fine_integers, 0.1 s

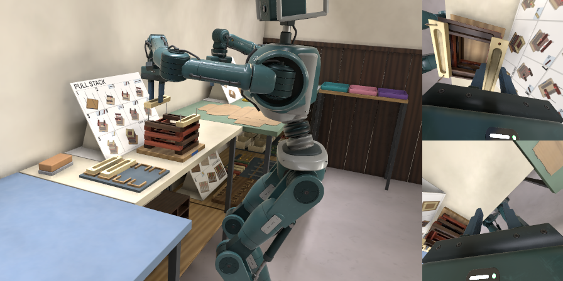R 292 -333 232, 1 -1 -100, -79 -62 0, 45. L 489 -12 202, 0 0 -100, 96 -27 0, 30. Base. Camera 108 1356 493, 11 -95 -30, -99 -13 6
29203,-33281,23228,28211,-13737,125,4470,48908,-1211,20198,24981,19034,27,2986,0,0,0

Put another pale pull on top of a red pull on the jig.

29202,-33299,23249,28212,-13736,124,4470,48905,-1212,19198,24975,19028,67,1971,1,2,-1
